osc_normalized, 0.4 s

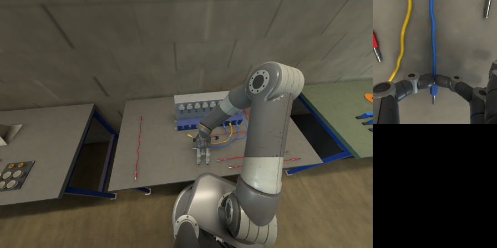R 373 227 836, -5 -2 -100, -89 -45 5, 0, tips 0 -14 158, 30 110 169, 0 9 160, -30 108 169. Base. Head 24 56. Camera 4 185 1697, 51 22 -83, 40 -92 0

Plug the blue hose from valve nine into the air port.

[-0.002, 0.001, 0.013, 0.000, 0.000, 0.000, 1.00, 0.000, -0.016, 0.007, 0.000, 0.019, -0.012, 0.000, 0.026, 0.016, 0.000, 0.039, -0.023, 0.000, 0.000, 0.000, 0.000, 0.000]
